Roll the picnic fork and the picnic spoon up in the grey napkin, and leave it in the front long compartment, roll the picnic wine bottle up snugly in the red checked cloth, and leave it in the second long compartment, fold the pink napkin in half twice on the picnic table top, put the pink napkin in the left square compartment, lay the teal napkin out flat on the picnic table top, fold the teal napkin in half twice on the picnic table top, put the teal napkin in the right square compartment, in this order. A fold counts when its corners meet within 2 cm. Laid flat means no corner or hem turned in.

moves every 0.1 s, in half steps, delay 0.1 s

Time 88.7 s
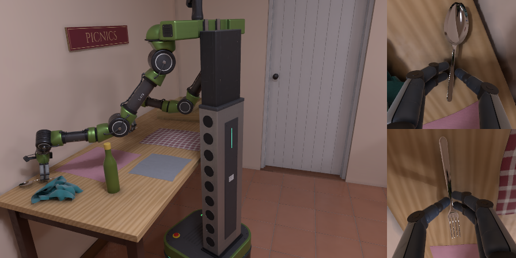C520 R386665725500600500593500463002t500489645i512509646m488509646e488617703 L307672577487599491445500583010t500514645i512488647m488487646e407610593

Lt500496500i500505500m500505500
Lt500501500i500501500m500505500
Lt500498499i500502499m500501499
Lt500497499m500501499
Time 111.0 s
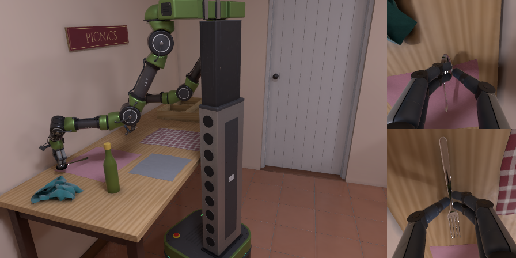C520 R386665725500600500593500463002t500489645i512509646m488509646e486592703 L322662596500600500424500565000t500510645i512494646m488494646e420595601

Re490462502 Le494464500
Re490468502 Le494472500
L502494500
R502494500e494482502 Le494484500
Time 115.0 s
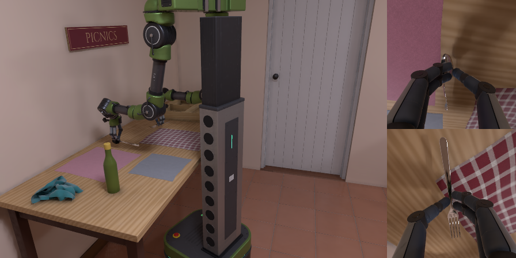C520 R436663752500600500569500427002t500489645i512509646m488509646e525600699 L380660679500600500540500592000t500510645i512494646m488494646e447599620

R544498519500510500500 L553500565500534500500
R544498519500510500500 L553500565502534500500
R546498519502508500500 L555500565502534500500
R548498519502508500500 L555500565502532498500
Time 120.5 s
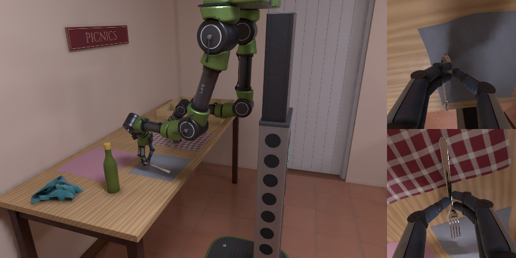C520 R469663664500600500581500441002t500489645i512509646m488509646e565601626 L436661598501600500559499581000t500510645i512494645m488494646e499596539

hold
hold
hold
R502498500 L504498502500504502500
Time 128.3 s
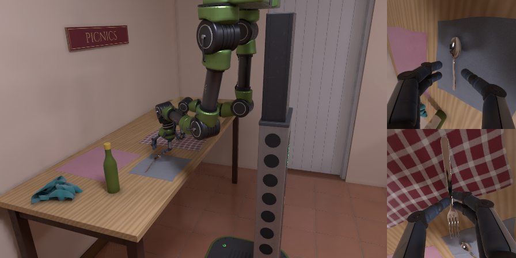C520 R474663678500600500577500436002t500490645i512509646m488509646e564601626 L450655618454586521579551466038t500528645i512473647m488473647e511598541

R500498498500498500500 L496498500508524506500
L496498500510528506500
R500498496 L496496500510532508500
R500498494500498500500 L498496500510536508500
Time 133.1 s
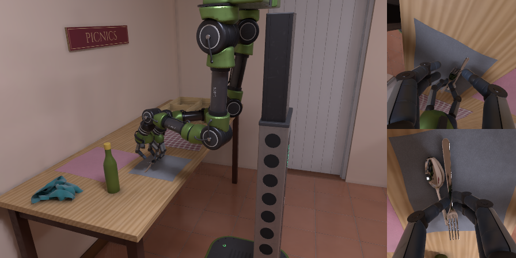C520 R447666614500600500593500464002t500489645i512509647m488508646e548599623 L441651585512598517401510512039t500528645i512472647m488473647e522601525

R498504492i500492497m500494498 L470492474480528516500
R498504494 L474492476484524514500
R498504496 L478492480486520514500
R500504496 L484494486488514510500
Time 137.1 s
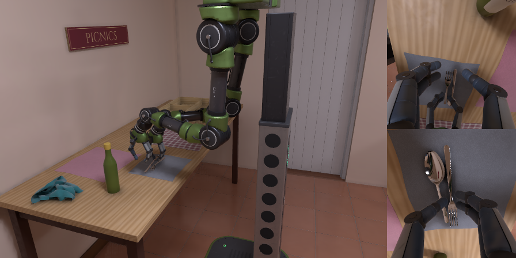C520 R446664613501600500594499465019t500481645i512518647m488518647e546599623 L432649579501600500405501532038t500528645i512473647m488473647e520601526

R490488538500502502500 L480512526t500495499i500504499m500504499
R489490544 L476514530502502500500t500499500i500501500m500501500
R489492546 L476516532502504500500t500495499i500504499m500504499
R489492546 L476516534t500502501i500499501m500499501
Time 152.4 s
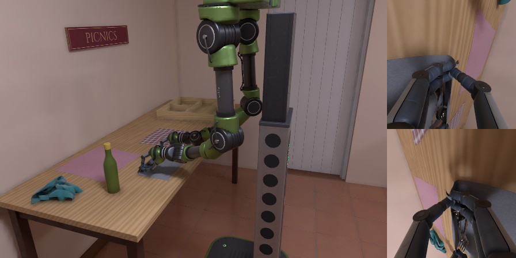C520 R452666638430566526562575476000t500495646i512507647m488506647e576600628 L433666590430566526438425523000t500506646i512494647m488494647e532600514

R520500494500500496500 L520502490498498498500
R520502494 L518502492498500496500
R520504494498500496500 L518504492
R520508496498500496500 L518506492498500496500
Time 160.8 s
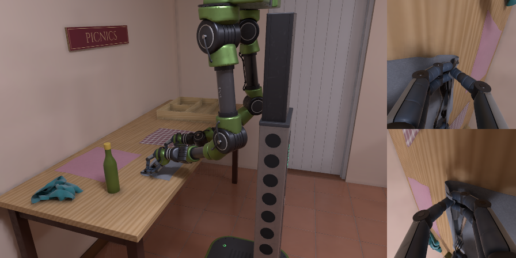C520 R458669635432569525565572475000t500495646i512507647m488506647e580599629 L439669588432569526435428524000t500506646i512494647m488495647e534599511

R510496496502500502500 L508496494
R510496496502500504500 L510496494500500504500
R510496496 L510496494
R510496496 L510496496
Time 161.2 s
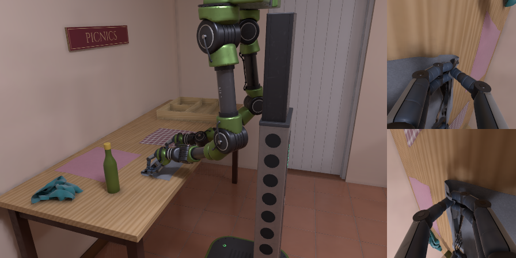C520 R459668635431568526563573476000t500495646i512507647m488506647e581599630 L440668587431568526436427524000t500506646i512494647m488495647e535599509

R510496496500500502500 L508496496502500502500
R506496496
hold
hold
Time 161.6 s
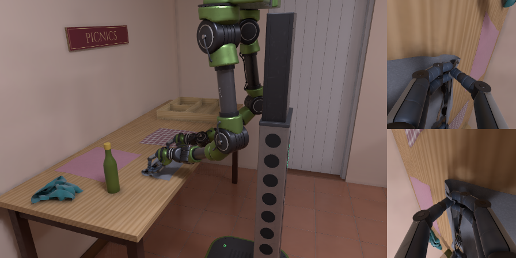C520 R460668634431567526563574476000t500495646i512507647m488506647e582599630 L441668587431567526437426524000t500506646i512494647m488495647e535599509

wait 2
R502498500502500502500 L502498500t500483491i500513494
R504496500t500512493i500491495m500491495 L502496502500500502500t500489494i500509496m500508496
R506496498t500500497i500500498m500501498 L504494502t500500497i500499498m500499498
R506496498502500502500t500491499i500506499m500507499 L506494502500500504500t500508499i500493499m500492499
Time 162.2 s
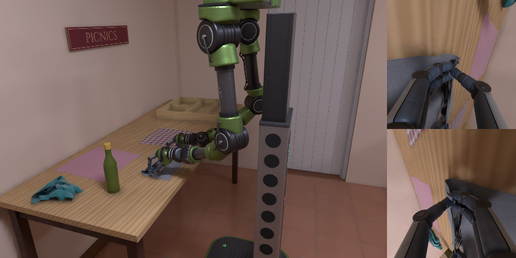C520 R460667634430567526562575477000t500495646i512507646m488506647e583599630 L441667587430567526437426524000t500506646i512493647m488494646e535599509

R508496496t500489500i500507500m500508500 L508494500t500509500i500492500m500491500
R510496496t500490501i500507501m500508501 L510494498t500509501i500492501m500491501
R510496494t500496501i500504501m500504501 L510494498t500504501i500497501m500496501
R512496494t500499500i500501500m500501500 L512496496500500498500t500501500
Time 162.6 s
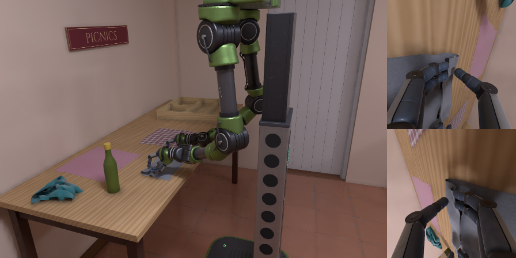C520 R462667633430566527562575477013t500484646i512514646m488514647e584598631 L443667587430566526438425524013t500515645i512486647m488485646e535599508

R514496494498500498500 L516496494500500496500
R518498494498500496500 L518498494498500494500m500501500
R520496494498500494500 L520498492
R520496494498500494500 L522498492498500494500
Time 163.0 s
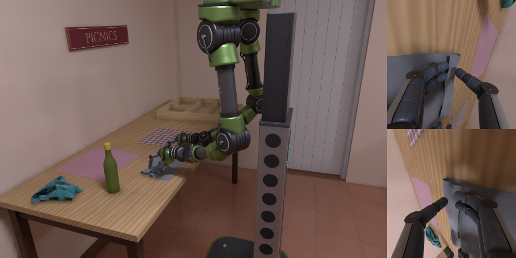C520 R464666632431567526563574476012t500485645i512514646m488514646e586598632 L445666586431568526436427524012t500515645i512486647m488486647e536598505

R520496494498500494500 L524496492498500494500
R522498494498500492500 L524496490498500492500
R520496492494500486500 L524494490496500486500
R520494492492500478500 L522492492492500478500
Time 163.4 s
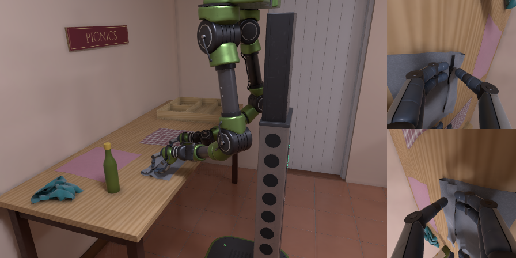C520 R467666631435571525567570475012t500485645i512514646m488514646e588597633 L449666584435572524433430525012t500515645i512486647m488486647e537597502

R520490492490500472500 L524488494490500474500
R522486492490500470500 L524486492488500470500
R522484490488498470500 L526484492490500470500
R522484490488498470500 L526484492490500468500
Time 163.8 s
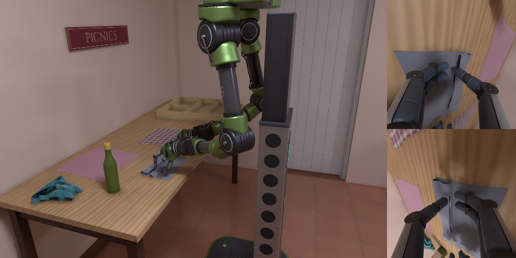C520 R471665630447582521577557471012t500485645i512514646m488514646e592596633 L453664583447582519423443529012t500515645i512486647m488486646e539597499

R522486490488500468500 L524486492488500468500
R520486492488500466500 L522486494488500466500
R518486492488500464500 L520486494488500464500
R516486492486498462500 L518486494486502462500
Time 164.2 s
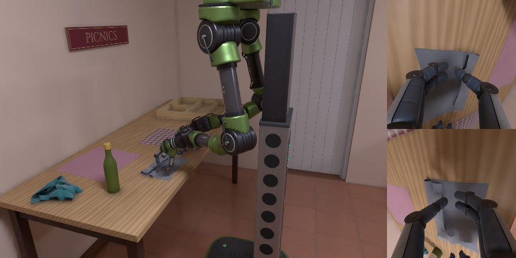C520 R475663629463592514586539467012t500485645i512514646m488514646e592596632 L457662582463592513414461532012t500515645i512486647m488486646e540596500

R518488492486498460500 L518486494486502460500
R518488490486498460500 L516488494486502460500
R514490492488500466500 L514490496488502466500
R510490494490500474500 L512492498490502474500
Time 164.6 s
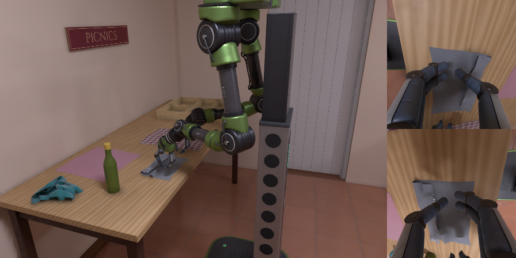C520 R478661627484598507592517465012t500485645i512514646m488514646e588598630 L460661580484599506408483535012t500515645i512486647m488486646e539598505

R508494496494500484500 L508494500494500484500
hold
R504498498498500496500
L502498498500500498500
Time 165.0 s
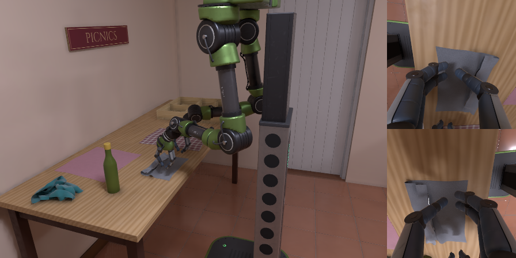C520 R479660627491600504593510465012t500485645i512514646m488514646e586598629 L461660580491600503407491535012t500515645i512486647m488486646e538598507

hold
hold
hold
R504502498t500496500i500505500m500505500 L502502500t500505500i500495500m500495500
R506506496500500498500 L506506498500500498500
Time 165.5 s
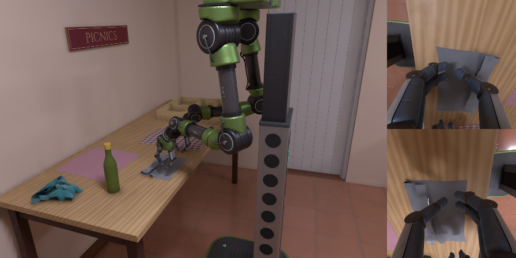C520 R479660627492600503593509465012t500484645i512514646m488514646e585598629 L461660580492600503407491535012t500515645i512486647m488486647e538598507

R512512494498500496500 L510514496498500496500t500504500
R514516492498500494500 L514520496498500494500
R516520490496500492500 L514524496496500492500
R514522492496500492500 L514524496498500492500
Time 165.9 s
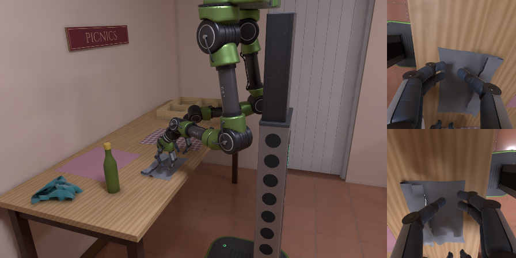C520 R481662626494600502593507465021t500481646i512518646m488519647e585598629 L463662580494600502407494535021t500520645i512481647m488482647e538598507

R512522494496500492500 L510524496498500492500
R508522494498500492500 L508524496498500492500
R506524496498500494500 L506524498
R504524496 L506526498
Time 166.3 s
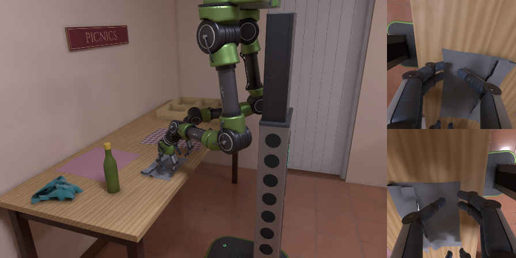C520 R482666625499600500594501465021t500481646i512519646m488519647e584598629 L464667579499600501406499535021t500520645i512481647m488481647e537599508

R504524498 L504526498
R504524498 L502524498
R504522500 L502522498
R504518500 L502516498
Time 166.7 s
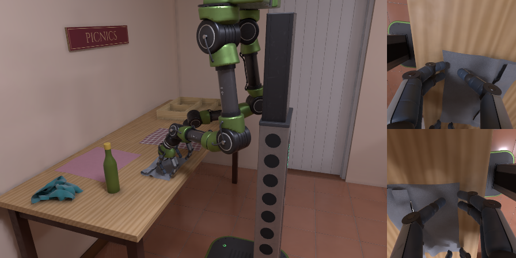C520 R483670624500600500594500465021t500481646i512519646m488519647e583599629 L464671579500600500406500535021t500520645i512481647m488481647e537599509

L502510500500500500500
hold
hold
hold
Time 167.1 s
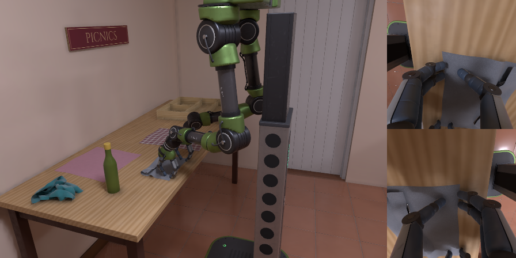C520 R483672624500600500594500465021t500481646i512519646m488519647e583599629 L465673579500600500406500535021t500520645i512481647m488481647e537599509

hold
R502502500 L502502500
R500504500
R500506500 L502504500
R500506500 L502506498
R502506500
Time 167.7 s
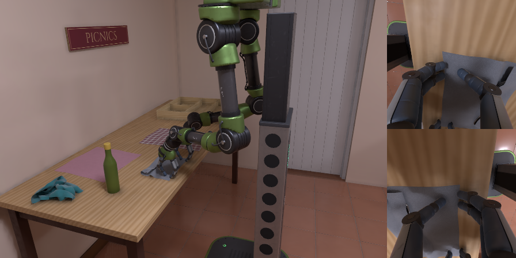C520 R483673624499600500594500465020t500481645i512519646m488519647e583599629 L465673579500600500406500535021t500520645i512481647m488481647e537599509

L500504498
Rt500498500
Rt500498501i500500501
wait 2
Rt500504500i500495500m500496500 Lt500496500i500505500m500505500
hold
Rt500505500i500495500m500495500 Lt500496500
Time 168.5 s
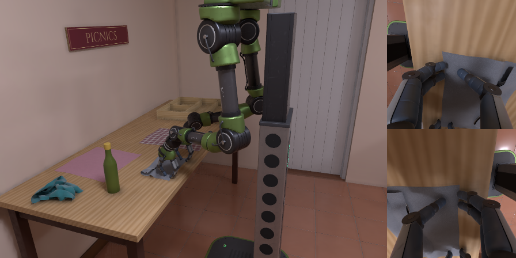C520 R483673624499600500594501465018t500482645i512517647m488517646e583599629 L465673579500600500406500535019t500518645i512482647m488483647e537599509

R502504500t500504500i500495500m500495500 Lt500496500i500505500m500505500
Rt500504500i500495500m500495500 L502504500t500496500i500505500m500505500
Rt500504500i500495500m500495500 Lt500496500i500505500m500505500
Rt500504500i500495500m500495500 Lt500495500i500505500m500505500
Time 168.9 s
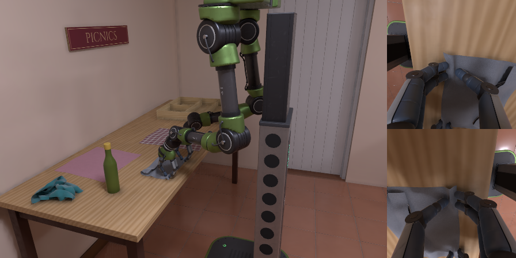C520 R483673624499600500594501465008t500487645i512512647m488512646e583599629 L464673579499600500406499535009t500514645i512488647m488488647e537599509

Rt500504500i500495500m500495500 Li500505500m500505500
Rt500504501i500495500m500495500 Lt500495500i500505500m500505500
Rt500504501i500495500m500495500 Lt500495500i500505500m500505500
R502506500t500504500i500495500m500495500 Lt500495500i500505500m500505500
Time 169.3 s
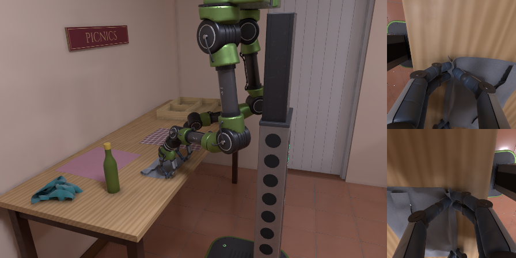C520 R483673624499600500594501465000t500492645i512507647m488507647e583599629 L465673579499600501406499535001t500511646i512493647m488493647e537599509

Rt500501500i500495500m500494500 Lt500494500i500505500m500506500
Rt500502499i500498499m500497499 Lt500494499i500505499m500507499
Rt500506498i500495498m500495498 Lt500496498i500502499m500504498
Rt500510496i500493496m500493496 Lt500493497i500506498m500507497
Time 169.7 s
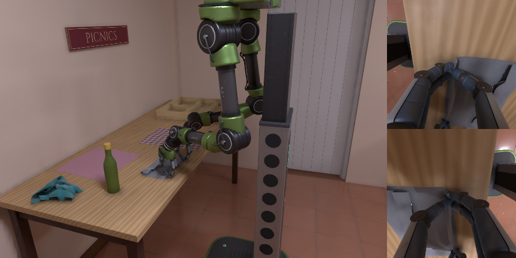C520 R483673624499600500594501465000t500492646i512505647m488504647e583599629 L465673579499600501407499536000t500508647i512496647m488496648e537599509

R502506500i500493497 Lt500490495i500508496m500508496
Li500508497
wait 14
R502502500500500498500t500510495i500492496m500492496 L500502498498500498500t500489495i500509496m500509496
R502496498500500496500t500515493i500488495m500489495 L500496498t500484492i500513494m500513494
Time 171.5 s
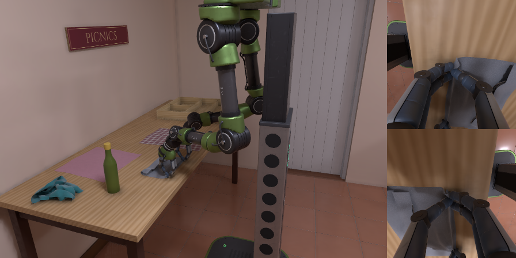C520 R483673624499600500594501465000t500493645i512505647m488504647e583599629 L465673579499600501406499535000t500508646i512496647m488496647e536599509

R500488498498500494500t500515492i500488494m500488494 L498488498498500496500t500483492
R498478498498498494500 L496478500498500494500i500513494m500513494
R494470500498498492500 L494472502498500492500
R492466500498500492500i500488494 L490470504496500492500
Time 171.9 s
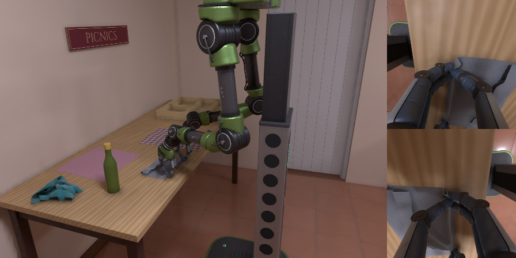C520 R483671624502600499594497465000t500494645i512504647m488504647e582599628 L464671579502600499407502535000t500507646i512497647m488497647e536599510

R488466502498500490500t500515493 L486470504496500490500
R486468504496500488500 L482468504496500490500
R480470506496500488500 L478470506496500488500
R476472506496500488500 L476472508496500488500
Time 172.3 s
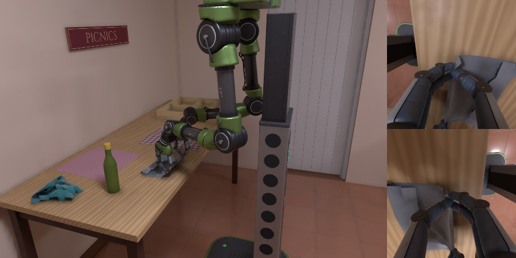C520 R481665625508600497593491465000t500494645i512504647m488504647e577600627 L462666580507600497407508535000t500507646i512497647m488497647e533600514

R474476508496500488500 L474474512496500488500
R472478508496500488500 L474476512496500488500
R472480508496500488500 L474478512496500488500
R474482508496500488500 L474482510494500488500
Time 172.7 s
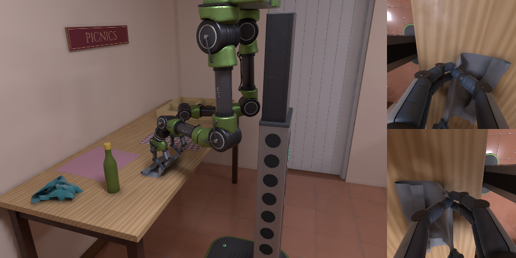C520 R476661626515599495593484466000t500495645i512504647m488504647e569601626 L457662582515599495408515535000t500507646i512497647m488497647e528601520

R474484508496500488500 L474484510496500488500
R474486510496500488500 L472486510496500488500
R472486510496500488500 L472488512496500488500
R470488510496500488500 L470490512496500490500
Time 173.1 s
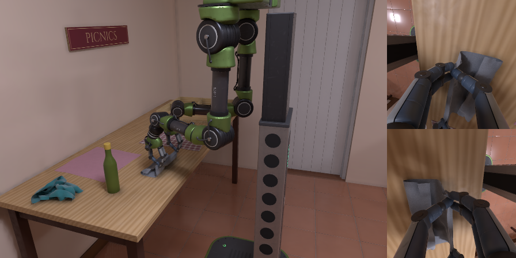C520 R472659627522597492591477466000t500495645i512504647m488504647e561601626 L453659583522597492409523534000t500507646i512497647m488497647e521601526

R468488510496500488500 L468492512496500490500
R470490512496500488500 L468492512496500490500
R470492512496500490500 L468492512496500490500
R472494510496500492500 L472492510496500490500
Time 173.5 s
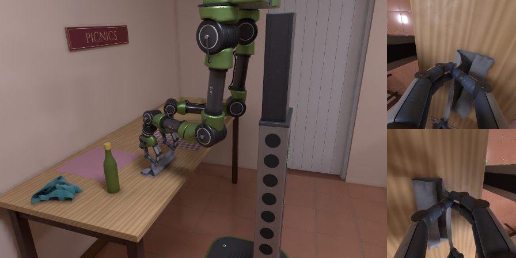C520 R466657629529595490589470467000t500495645i512504647m488504647e552600627 L448658586527596490411529534000t500507646i512497647m488497647e514600531

R478496508498500494500 L478494506496500492500
R484498506498500494500 L484494504498500494500
L492496502
hold
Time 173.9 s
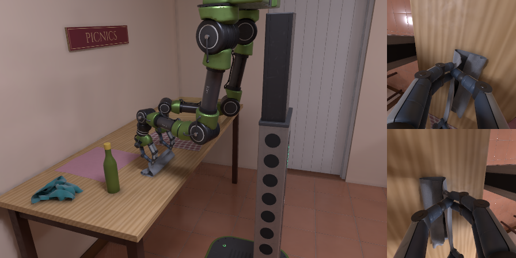C520 R463657631533594488588465467000t500495645i512504647m488504647e546599627 L444657587532594488412534533000t500507646i512497647m488497647e509599535

hold
hold
hold
hold
L500500500
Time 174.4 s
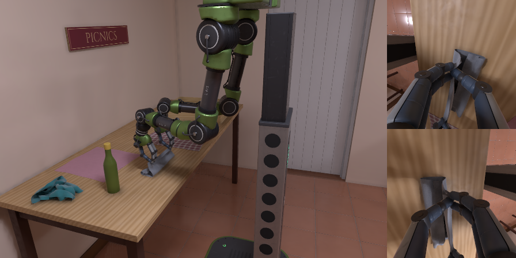C520 R462657631533594488588465467000t500495645i512504647m488504647e546599627 L443657587532594488412534533000t500507646i512497647m488497647e509599535

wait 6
R498498500 L498498502500500498500
R494500502500500498500 L492498504498500496500
R488500504498500494500 L482500508498500494500
R484502508498500492500 L476502510498500492500
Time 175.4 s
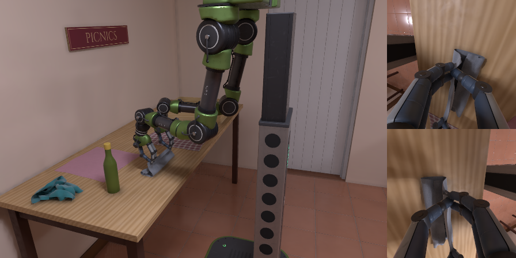C520 R462657631533593488588464467000t500495645i512504647m488504647e544599627 L442657587533593488413536533000t500507646i512497647m488497647e507598536

R480504508496500490500 L472506512496500490500
R478506508496500490500 L470508514496500490500
R480508508496500490500 L470508514496500490500
R482510508496500492500 L470508512496500490500
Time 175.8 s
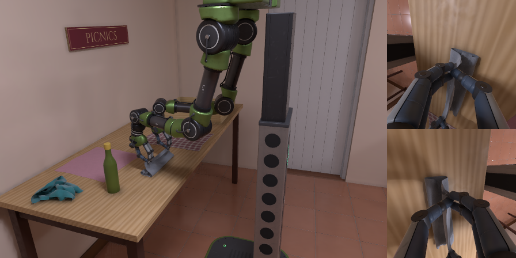C520 R458658632539591486585459468000t500495645i512504647m488504647e537597628 L438658590539591485415541532000t500507646i512497647m488497647e500596541

R482510508496500492500 L472510512496500490500
R480512506496500492500 L472510512498500490500
R480512506498500490500 L474510512498500490500
R480514506498500490500 L474512512498500492500
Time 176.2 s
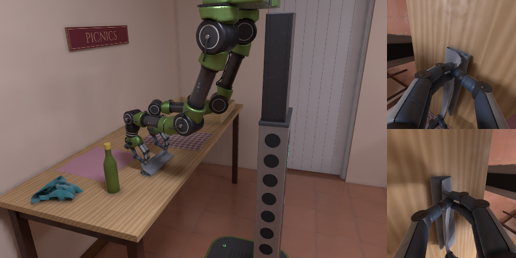C520 R455660634544588484583453469000t500495645i512504647m488504647e530595629 L433660592544588484418547531000t500507646i512497647m488497647e492592546

R482518506498500492500 L476516510496500492500
R482520504496500492500 L478520508496500492500
R482522504496500492500 L478522508498500492500
R484524506498500492500 L480524508498500494500
